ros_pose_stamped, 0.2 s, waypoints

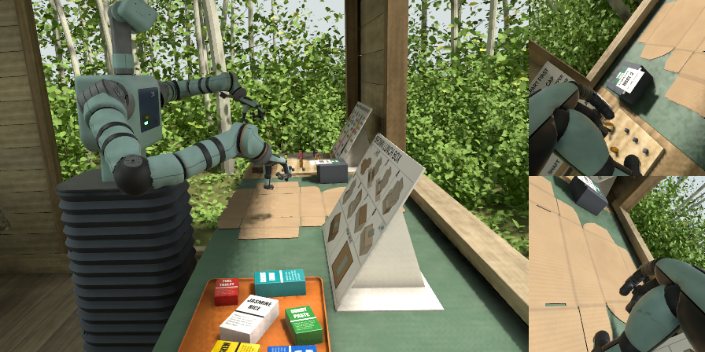R 501 -185 119, 13 13 -98, 71 68 19, 31, tips 13 9 93, 13 68 92, 5 36 62. L 379 400 234, 4 -3 -100, -97 23 -5, 31, tips 13 -9 93, 13 -68 92, 5 -36 62. Base. Camera 556 -1359 434, -8 97 -24, 100 7 -6
right_pose: {position: {x: 0.5007, y: -0.1853, z: 0.1191}, orientation: {x: 0.389, y: 0.916, z: 0.087, w: 0.035}}
right_gripper: {position: 0.0305}
right_thumb: {thumb_x: 0.0131, thumb_y: 0.0091, thumb_z: 0.0928}
right_index: {index_x: 0.0131, index_y: 0.0680, index_z: 0.0925}
right_middle: {middle_x: 0.0054, middle_y: 0.0364, middle_z: 0.0623}
left_pose: {position: {x: 0.3786, y: 0.4002, z: 0.2343}, orientation: {x: -0.619, y: 0.785, z: -0.025, w: 0.007}}
left_gripper: {position: 0.0306}
left_thumb: {thumb_x: 0.0132, thumb_y: -0.0090, thumb_z: 0.0928}
left_index: {index_x: 0.0131, index_y: -0.0681, index_z: 0.0925}
left_middle: {middle_x: 0.0054, middle_y: -0.0364, middle_z: 0.0623}
base: {forward: 0.0000, left: 0.0000, turn_left: 0.000}

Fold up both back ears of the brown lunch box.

right_pose: {position: {x: 0.5127, y: -0.1873, z: 0.1127}, orientation: {x: 0.377, y: 0.921, z: 0.091, w: 0.035}}
right_gripper: {position: 0.0276}
right_thumb: {thumb_x: 0.0132, thumb_y: 0.0121, thumb_z: 0.0909}
right_index: {index_x: 0.0131, index_y: 0.0661, index_z: 0.0915}
right_middle: {middle_x: 0.0055, middle_y: 0.0362, middle_z: 0.0628}
left_pose: {position: {x: 0.4100, y: 0.3703, z: 0.2087}, orientation: {x: -0.573, y: 0.818, z: -0.046, w: 0.014}}
left_gripper: {position: 0.0314}
left_thumb: {thumb_x: 0.0132, thumb_y: -0.0070, thumb_z: 0.0928}
left_index: {index_x: 0.0131, index_y: -0.0691, index_z: 0.0915}
left_middle: {middle_x: 0.0055, middle_y: -0.0362, middle_z: 0.0628}
base: {forward: 0.0000, left: 0.0001, turn_left: 0.000}
